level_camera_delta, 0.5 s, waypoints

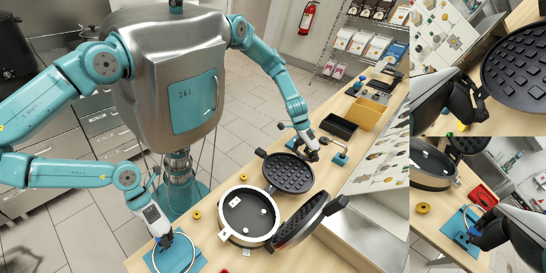R -101 623 252, 0 100 0, 67 0 -74, 12, tips 15 35 123, 20 62 125, 5 62 125. L 436 637 582, 1 100 -1, -67 2 74, 14, tips 17 -27 106, 17 -67 108, 6 -45 63. Base. Camera 1495, 3 67 74, 100 -4 0

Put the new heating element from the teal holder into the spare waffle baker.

R500488500500500500488t503526489i500480492m500490496 L500499500500500500486t502487494i502513494m500500500
